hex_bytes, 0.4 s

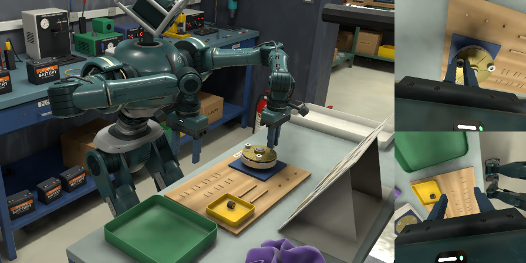R -10 540 1006, 0 100 0, -76 0 65, 60. L 269 601 1215, 0 100 0, -65 0 -76, 16. Base. Camera 1575, 2 42 91, 100 -4 0

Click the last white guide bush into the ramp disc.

8008008008008008007398087F28A7800800800FFF800800800
